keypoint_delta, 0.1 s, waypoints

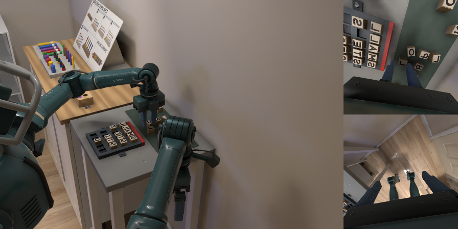R 31 668 613, 0 100 0, 14 0 -99, 110. L -60 784 1094, 0 100 -1, 84 1 54, 31. Base. Camera 837, 2 56 83, 100 -3 0

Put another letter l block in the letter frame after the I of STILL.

R500500500 L505506501502500502502500502 B501500500
